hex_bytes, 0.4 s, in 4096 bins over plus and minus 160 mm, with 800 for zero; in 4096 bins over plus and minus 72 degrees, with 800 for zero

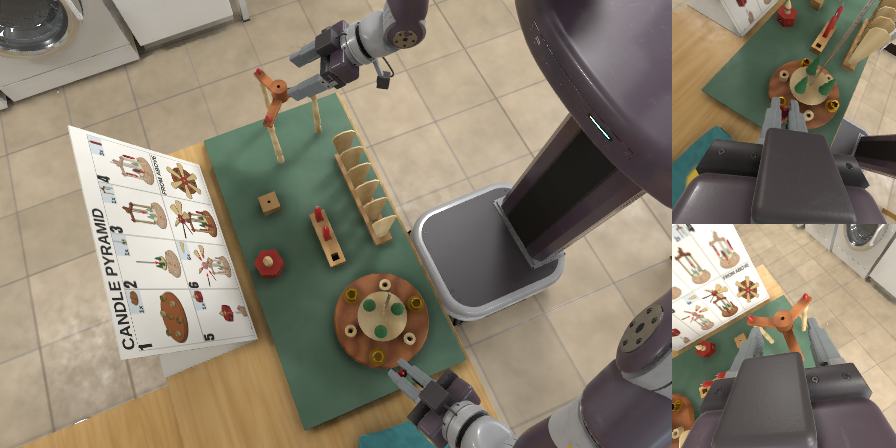R -96 698 549, -81 58 2, 2 0 100, 64. L 78 796 32, -56 63 54, 70 0 72, 13. Camera 932, -4 94 35, 100 4 0

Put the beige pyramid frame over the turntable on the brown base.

7FD7FE8758067F7809517800800800800800800FFF
